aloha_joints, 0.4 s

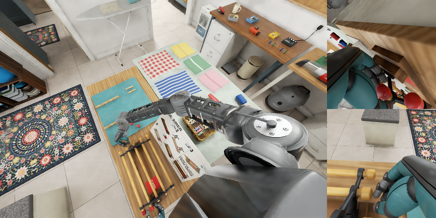R joints 52 13 -85 61 89 -51 -10, 457 52 940, -51 3 -86, 50 82 -27, 5, tips 15 37 124, 24 57 126, 6 57 125, -10 40 66. L joints 2 59 -110 97 -122 -64 27, 78 188 934, 95 -31 0, 28 86 42, 33, tips 15 -23 124, 24 -71 125, 6 -72 125, -10 -42 59. Torso joints 591. Base. Camera 200 -45 1733, 28 -31 -91, -74 -67 0
[0.028, 1.033, -1.924, 1.688, -2.130, -1.113, 0.473, 0.35, 0.015, -0.023, 0.124, 0.024, -0.071, 0.125, 0.006, -0.072, 0.125, -0.010, -0.042, 0.059, 0.908, 0.219, -1.485, 1.058, 1.558, -0.897, -0.170, 0.06, 0.015, 0.037, 0.124, 0.024, 0.057, 0.126, 0.006, 0.057, 0.125, -0.010, 0.040, 0.066, 0.591, 0.000, 0.000, 0.000]

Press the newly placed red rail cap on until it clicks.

[0.016, 1.031, -1.929, 1.678, -2.136, -1.129, 0.469, 0.36, 0.015, -0.022, 0.124, 0.024, -0.071, 0.125, 0.006, -0.072, 0.125, -0.010, -0.041, 0.065, 0.908, 0.219, -1.485, 1.058, 1.558, -0.897, -0.170, 0.06, 0.015, 0.037, 0.124, 0.023, 0.057, 0.125, 0.006, 0.057, 0.125, -0.010, 0.040, 0.067, 0.591, 0.000, 0.000, 0.000]
